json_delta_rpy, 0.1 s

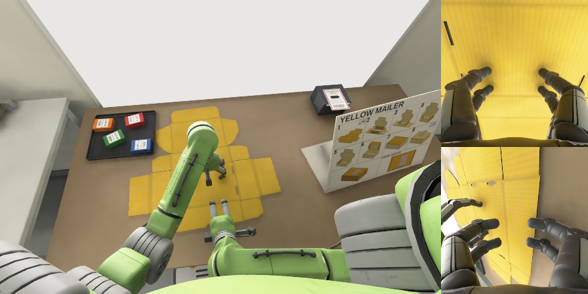R 252 -27 771, 61 1 -79, -79 -1 -61, 42, tips 18 -30 131, 18 28 130, -18 27 130, -18 -30 130. L 409 -2 758, 1 0 -100, -2 100 0, 79, tips 18 48 147, 18 -47 147, -18 -47 147, -18 53 147. Base. Camera 95 -10 1499, 49 -7 -87, -13 -99 0

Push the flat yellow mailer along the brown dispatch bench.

{"right": {"position": {"x": -0.3, "y": 0.1, "z": 1.2}, "rotation": {"roll": 0.1, "pitch": -0.8, "yaw": 0.1}, "grip": 0.35}, "left": {"grip": 0.67, "thumb": {"thumb_x": 0.0, "thumb_y": 1.7, "thumb_z": 0.0}, "index": {"index_x": 0.0, "index_y": -2.4, "index_z": 0.0}, "middle": {"middle_x": 0.0, "middle_y": -2.3, "middle_z": -0.9}, "ring": {"ring_x": 0.0, "ring_y": 2.7, "ring_z": -0.9}}}
